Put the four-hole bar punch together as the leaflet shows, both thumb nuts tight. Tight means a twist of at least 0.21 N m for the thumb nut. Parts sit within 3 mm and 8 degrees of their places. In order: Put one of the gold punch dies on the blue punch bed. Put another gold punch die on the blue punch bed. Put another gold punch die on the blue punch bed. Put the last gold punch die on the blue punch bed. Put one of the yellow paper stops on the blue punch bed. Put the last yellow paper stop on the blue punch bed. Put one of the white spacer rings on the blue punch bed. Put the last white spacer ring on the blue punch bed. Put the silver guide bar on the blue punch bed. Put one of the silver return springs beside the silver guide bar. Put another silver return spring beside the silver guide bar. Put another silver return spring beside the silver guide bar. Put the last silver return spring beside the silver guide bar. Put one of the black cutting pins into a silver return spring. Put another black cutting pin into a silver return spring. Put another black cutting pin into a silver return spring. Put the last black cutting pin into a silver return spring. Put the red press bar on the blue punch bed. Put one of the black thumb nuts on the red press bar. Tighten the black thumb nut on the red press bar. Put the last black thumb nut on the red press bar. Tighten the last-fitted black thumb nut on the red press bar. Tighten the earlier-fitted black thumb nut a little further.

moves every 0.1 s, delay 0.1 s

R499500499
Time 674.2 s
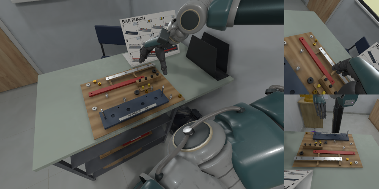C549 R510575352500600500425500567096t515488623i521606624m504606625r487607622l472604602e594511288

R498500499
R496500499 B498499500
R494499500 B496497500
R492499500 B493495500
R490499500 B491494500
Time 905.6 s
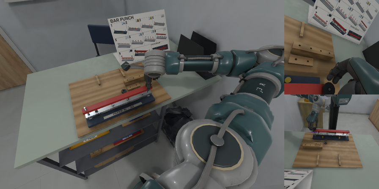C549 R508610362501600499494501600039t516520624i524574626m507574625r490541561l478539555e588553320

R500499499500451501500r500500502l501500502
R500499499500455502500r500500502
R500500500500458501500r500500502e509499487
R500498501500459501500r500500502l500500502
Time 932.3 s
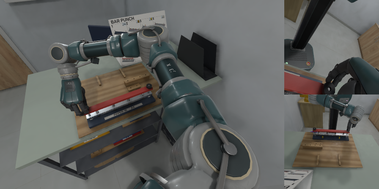C549 R439610327501600500509500400023t513528624i524566626m506566625r490540565l479539559e512549346

R501499498500558501500m500494498r500500497l501500497
R501499498500556501500i498490497r500500497l501500497
R501499498500550501500e536487496
R500499498500543501500t505517495r500500497l500500498
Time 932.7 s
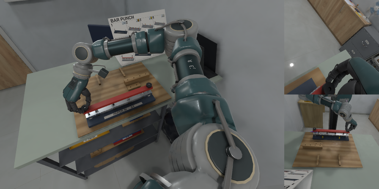C549 R439609327501600500432501426021t513529624i524565625m506564625r490540562l479539555e532546347

R500499497501539500500e516480495
R500499497501536500500r500501497l500501498
R500499496501534500500e508492498
R500499497500534500500e505500500
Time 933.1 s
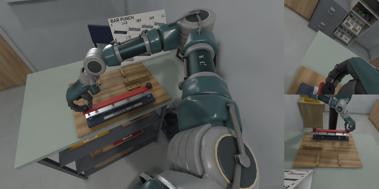C549 R439610327501600500403501476021t514529624i524565625m506564624r490540559l479539553e539539345

R500499497500535500500r500501499l500501499
R500499496501537500500
R499499496502539500500
R499499497501545500500t505517495r499501499l500501499e469497502
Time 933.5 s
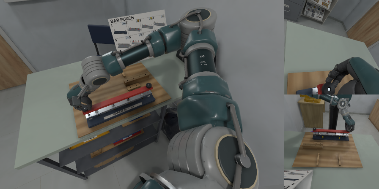C549 R439610327501600499404501526021t514529624i524565625m506564624r490541557l479541552e539539345

R499499497501552500500
R498499497501556500500e445493499
R498499497501557499500
R498499498501558499500e441496492
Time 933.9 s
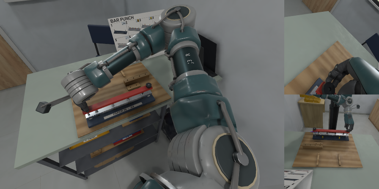C549 R439610327500600499444501583021t514529624i524565625m506564624r490542556l478542551e522538346

R498499498502557499500t505515496i499491498r500501500
R498499498502541499500t502507498i500496499m500498499
R498499498501518499500t500499500i500501500m500501500r500499500
R499498499500500500500r500499500
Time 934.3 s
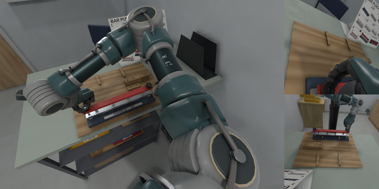C549 R439610327500600500516500599021t513529624i524565626m506565625r490543556l478542551e503538343

R499499498500490500500t501498500i500502500m500501500
R499499498501475500500t501498500i500502500m500502500e519494504
R500499498501458500500t501496500i500504500m500504500
R501499499500447500500t501493500i500506500m500507500r500500503l500498504
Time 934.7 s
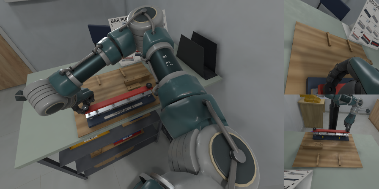C549 R439610326500600500502500600026t513526624i524568625m506567625r490542556l478542551e505537343

R502500499500444500500m500508500r500499503l500499503e558504507
R501500499500444500500t501496500m500504500r500499507l501498506
R501499499500445500500l501500503
R501499499500451501500l500500503e543503497
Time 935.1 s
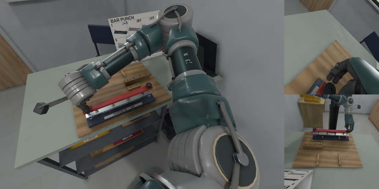C549 R439610326501600500431501573039t514520624i524573626m506575625r490541560l478540554e526538346

R500499499500458501500t501500500r500500502l500500502e528495496
R499499499500462500500r500500502
R500499500499464500500r500500502
R500500501499466501500l500500501
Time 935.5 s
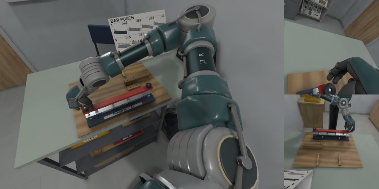C549 R439610326501600501401501517040t515519624i524574626m506575625r490540565l478540558e538537345

R500499501500468501500e503514502
R500500499500467500500
R500500498500464500500l501499501
R499499498500461501500
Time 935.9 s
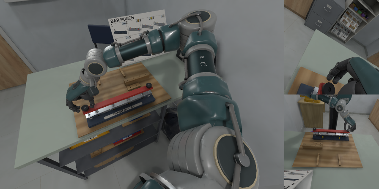C549 R439610327501600500405501469040t515519624i524574626m506575625r490540566l478540559e540541345

R500499499500457500500
R500500499500451500500e466512504
R499500498499446500500
R499500498500444500500e451507500
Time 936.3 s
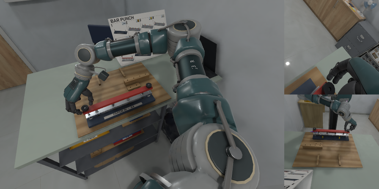C549 R439610327500600501440501420040t515519624i524574626m506575625r490540566l479539560e530547347

R500500498500443500500
R500499498500443500500e448501493
R500500499501444499500
R500500499502444499500e455497488
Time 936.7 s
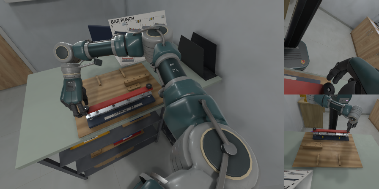C549 R439611326499600499517499402040t515519624i524574626m506575625r490540566l479539560e511551346

R500500499501452499500
R500499499501473499500
hold
hold
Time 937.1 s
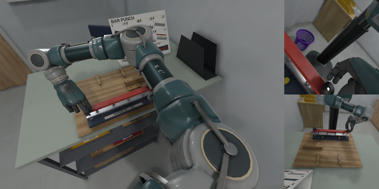C549 R439610326500600499572499431040t515519624i524574626m506575625r490540566l479539560e497550343

R501500499501500500500
R500500499
R500499499t500504500i500495500m500496500
hold
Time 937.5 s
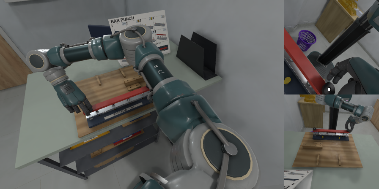C549 R439610327500600500573500431040t515519624i524574626m506575625r490540566l479539560e497549342

R501498499t500504500i500494500m500496500
Rt500503501i500494500m500496501
Rt500503500i500494500m500496500
Rt500504500i500497500m500495500
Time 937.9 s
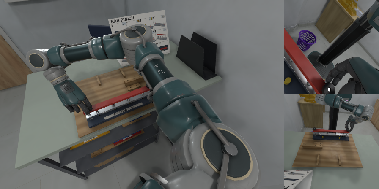C549 R439610327500600500573500431030t515524624i524567626m506570625r490540566l479539560e497549342

Rt500505500i499500500m500495500
Rm500495500
R499500499500508500500t500501500i499496499m500499500
R500500499500529500500t500507498i499492498m500497498r500500499l500501498e516499505
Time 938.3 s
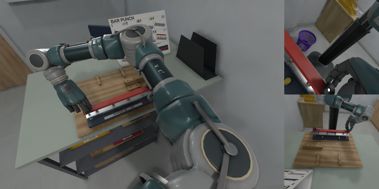C549 R439610327500600500573500431024t515527625i524567626m506566626r490540566l479539560e497549342

R501500499500548500500t501511496i499490497m500495497r500500497l501500497
R501499500501557500500t502513496i499490497m500494497l501500497
R500499499500558500500t503514496r500500497l501500497e548501510
R501499499500558501500t504515496i498489497m500493497r500500497
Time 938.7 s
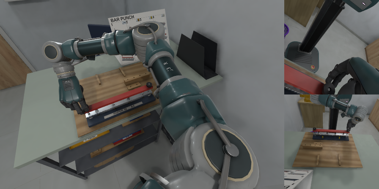C549 R439609327501600500523500403021t514528624i524565626m506565625r490540564l479539557e509548346

R501499499500558501500l500500498e554493503
R501499499500558501500r500500497l500500498
R501499499500555501500l500500498
R501499498500548501500e533484495
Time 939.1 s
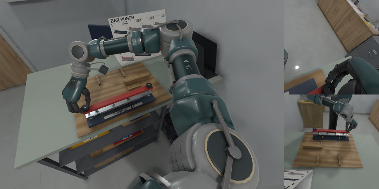C549 R439609327501600500444501417021t514528624i524565626m506564624r490540560l479539554e529546347

R501499498500542500500r500501498l500501498
R500499498501539500500
R500499498501536500500
R501499498500533500500r500501498l500501499e506494498
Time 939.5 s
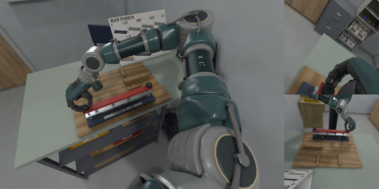C549 R439609327501600500406501467021t515528624i524565626m506564624r490541558l479540552e539539345

R500499497500533500500
R500499497501535500500
R500499497501538500500m499494498r499502499l500501499
R500499498501540500500
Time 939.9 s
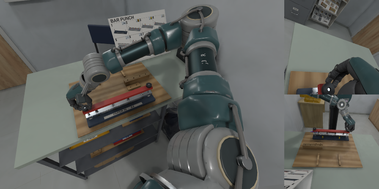C549 R439609327501600500401501515021t514528624i524565626m506564624r490542556l478541551e539537345

R500499498501547500500
R499500498501553500500e454495502
R499500498501557500500
R499499498500558500500e440495494
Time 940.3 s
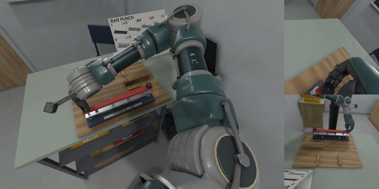C549 R439609327500600499431500573021t514528624i524564626m505563624r490543556l478542550e527537346

R499500498500558499500t504516495i499490497m500495498
R499500498501555499500t504513497i499492498m500496499e449502490
R499499498501537498500t502505499i500497499m500499499
Rt501500500i500501500m500501500
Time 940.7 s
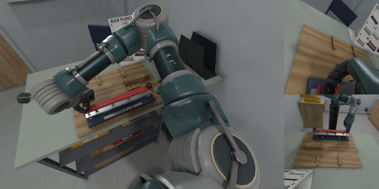C549 R439610327499600500506500600021t513527624i524564626m505563624r490543556l478542550e505537343

R500499498500498499500t501499500i500502500m500501500
R500499498500488500500t501498500i499502500m500501500
R500500498500471500500t501498500i499502500m500502500
R501500498500455499500t501495500i500506500m500505500r500499501l500500501e541497509
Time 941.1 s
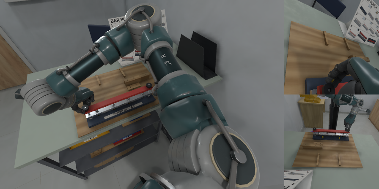C549 R439609327500600500512500599025t513526624i524566626m505565625r490543556l478542550e503537343

R502500498500446499500t501494500i500508500m501509500r500498504l500498504
R501499498500444500500l501497504e558503506
R501500499499445500500t501498500m501504500r500499506l501499503
R501499499499446500500l501498503e554507500
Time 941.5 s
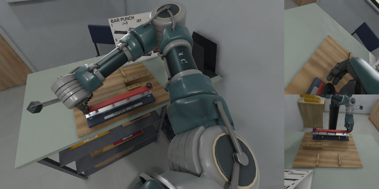C549 R439610327501600500444500583038t514520624i523574626m506574625r490541559l478540554e522537346

R501500499500452500500r500500502l501498503e541501498
R500499499500459501500r500500502l501499503
R500500499499463501500r500500502e518498497
R500500500499465501500
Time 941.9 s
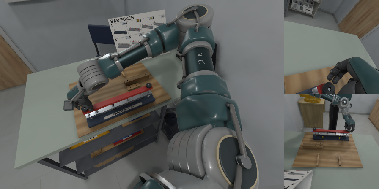C549 R439610326501600501404501527040t515519624i523575626m506575625r490541563l479538557e538538345

R499499500499467500500r500500502l500500501e504505500
R499499500500467500500
R500499499500466500500l500501501
R500499499500463500500r500499501l500501501
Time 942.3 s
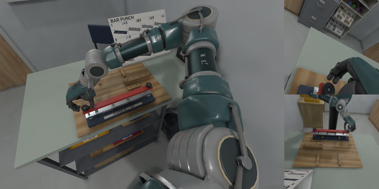C549 R439609327501600500402501479040t515520624i523575626m506575625r490541565l479538559e540538345

R500500498499461500500
R499500498499456500500
R500500499500450500500
R499500499500445501500e456509502
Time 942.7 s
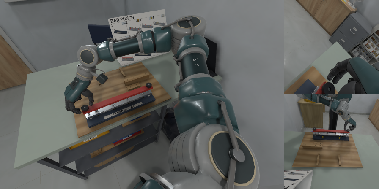C549 R439609327501600500429501430040t515520624i523575626m506575625r490540566l478539560e533545347

R499500498500444500500
R500499498500444500500e448504496
R501500498500444499500
R500499499501444500500e451499490
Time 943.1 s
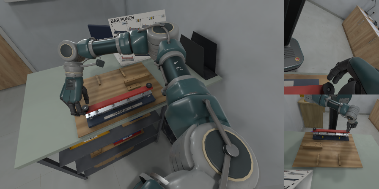C549 R439610327500600500500500400040t515520624i523575626m506575625r490540566l478539560e515549347

R500500499501443500500
R500499499501455499500
R500500499502477499500e484497494
R501500500502494499500
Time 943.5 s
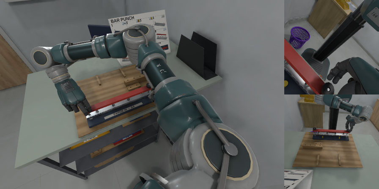C549 R439610327500600498569499427040t515520624i523575626m506575625r490540566l478539560e498549343

hold
hold
hold
R499499499t500502501i500496500m500498501
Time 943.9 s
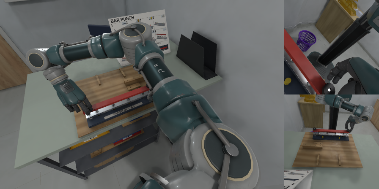C549 R439610327501600500573499431040t515520624i523575626m506575625r490540566l478539560e497548342

R499499498t500504501i500494500m500496501
Rt500505500m500496500
R500500498t500506500i500494500m500494500
Rt500506500i500494500m500494500
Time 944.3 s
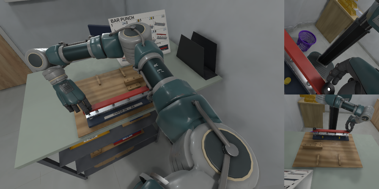C549 R439609327501600500573499431032t515523625i523569626m506571626r490540566l478539560e497548342

Rt500505500i500494500m500495500
Rt500505500i500499500m500494500
R500500499500504500500t500501499i500500499m500497499
R500500500500523501500t501507498i500494498r500500499
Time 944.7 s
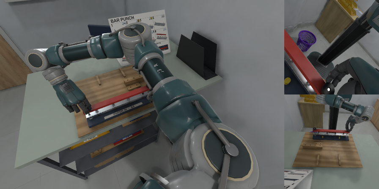C549 R439609327501600500573499431023t515527625i524566626m506566626r490540566l478539560e496548342

R500500500501544501500t501512496i499490497m500495497r500500497l501500497e531503510
R501499500500555500500t501514497i499489498m499494498
R501499499500558500500t503514496m499493497r500500497e546500510
R501499499500558500500t504516495i498489497m499492497r500500497l501500497
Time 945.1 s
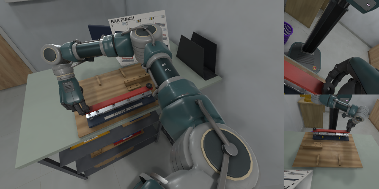C549 R439611327500600501529500404021t513529624i524566626m506565625r490540564l479539557e507550345

R501499499500558501500t505517495e554494504
R501499499500558501500r500500497
R501499498500557501500i498489497r500500497l500500498
R501499498500550501500e536486496
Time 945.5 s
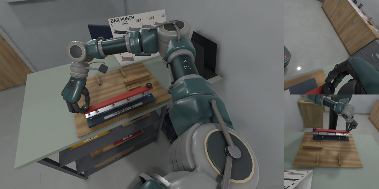C549 R439609327501600500449501414020t514529624i524565626m506564625r490540561l479539555e528547347

R501500498500543501500
R501500497501539500500r500501498l500501498e515478494
R501500497501537500500
R500500497500534500500e506490497
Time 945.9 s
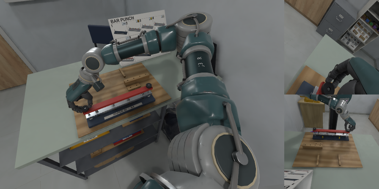C549 R439610327501600500407501463020t514529624i524565626m506564625r490540558l479540553e539540345

R500500497500533500500m500494498r500501499l500501499e503501500
R500500497500534500500
R500500497501536500500
R500500497501538500500r499502499l500501500
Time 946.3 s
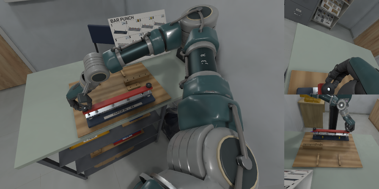C549 R439610327501600499401501511020t514529624i524565626m506564625r490541557l478541551e540538345

R499500497501543500500e474497503
R499500497501550500500
R498500497501555500500e446492499
R498500497501557500500
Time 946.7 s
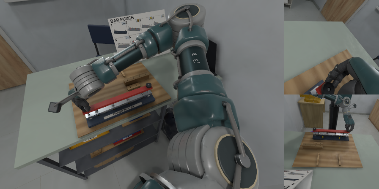C549 R439610327500600499426501567020t514529624i524565626m506563625r490543556l478542551e529537346

R498499498501558499500e440497492
R498499498501558499500
R498499498501546499500t503509498i499495499m500497499
R498499498501523500500t501500500i500501500m500499500
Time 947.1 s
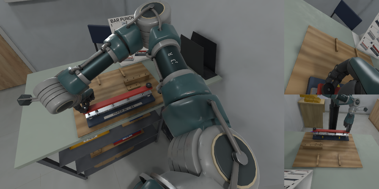C549 R439610327500600499499501600020t513529624i524564626m505564625r490543556l478542551e506536343

R499499498500503500500t501499500m500501500
R499500499500492500500t501498500i500502500m500501500e504496500
R499500499500479499500t501498500i500502500m500502500
R500499498500461500500t501498500i500503500m500502500
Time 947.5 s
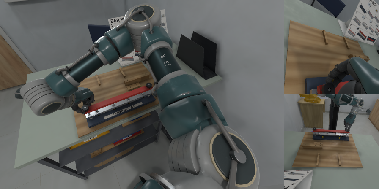C549 R439610327500600500514500599024t512527624i524566626m505566625r490543556l478542551e502536342

R501499498500448500500t502493500i500508500m500508500r500500503l501498502e549498509
R502499499500444500500m501509499r500499504l500499503
R501499499500444500500m501506500r500498507l501498506
R501500499500446501500t501499500i500501499m501501500l500499504e555507501
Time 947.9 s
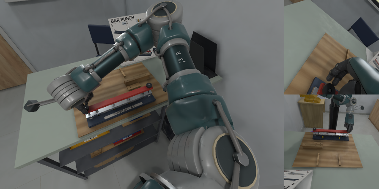C549 R439610327501600500450501587037t514521624i524573626m505573625r490542558l478541553e519536345

R501500499500449501500r500501503
R500499499500456501500r500500502l500500502e530497496
R500499499499462500500r500500502
R500499499499464500500r500499502
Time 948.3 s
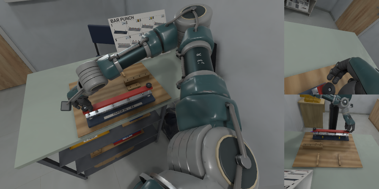C549 R439610326501600500405501532039t515520624i524574625m506574625r490541564l478540557e537537345

R500500500499466501500l501500501
R499499500500467501500e504513502
R500499500500467500500r500500501
R500500499500464500500l500500501
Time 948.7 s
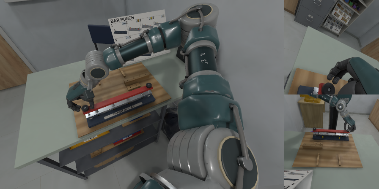C549 R439610327501600500401501483039t515520624i524574625m506574625r490540565l479540559e540538345

R500499498500461501500
R500500498500458501500
R500500498500453500500
R499500498500447500500e457510503
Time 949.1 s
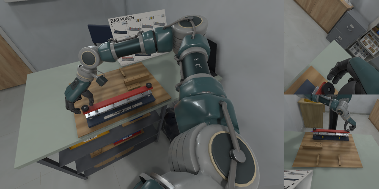C549 R439609327500600501425501434039t515520624i524574625m506574625r490541566l478539560e535545347

R499499498500444500500
R499499499500444500500e448504497
R500500499500444499500
R500500499501443499500e448498490
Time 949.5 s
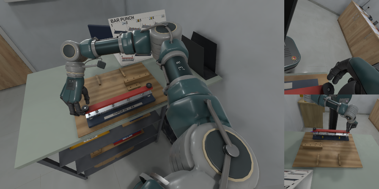C549 R439610327499600500492500400039t515520624i524574625m506574625r490541566l478539560e517549347

R500500498501443499500
R500499498501449499500
R500499499501469499500
hold
